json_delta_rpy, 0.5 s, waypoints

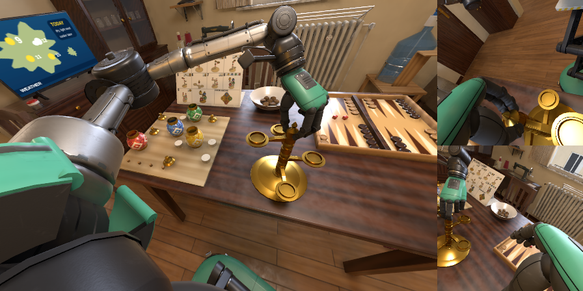R 512 -229 346, -10 37 -92, 73 66 19, 96, tips 15 -12 123, 21 106 124, 4 106 125, -13 107 122, -28 104 102. L 477 80 216, 0 -1 -100, 38 93 -1, 17, tips 19 -30 124, 24 -62 125, 6 -60 125, -10 -42 56, -22 -41 51. Base. Head 35 37. Camera 154 50 476, 52 46 -72, 57 -81 -11

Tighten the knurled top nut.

{"right": {"position": {"x": -0.3, "y": 1.1, "z": 0.7}, "thumb": {"thumb_x": -0.1, "thumb_y": 0.0, "thumb_z": 0.0}}, "left": {"position": {"x": -1.4, "y": 0.5, "z": -0.3}, "rotation": {"roll": 0.4, "pitch": 0.0, "yaw": 0.0}, "grip": 0.22, "thumb": {"thumb_x": 0.1, "thumb_y": 2.7, "thumb_z": 0.5}, "index": {"index_x": 0.1, "index_y": -3.1, "index_z": 0.2}, "middle": {"middle_x": -0.2, "middle_y": -2.8, "middle_z": 0.1}, "ring": {"ring_x": -0.1, "ring_y": 0.2, "ring_z": 0.2}, "little": {"little_x": 0.5, "little_y": 0.4, "little_z": 0.4}}, "base": {"forward": 0.2, "left": -0.4, "turn_left": -0.1}}
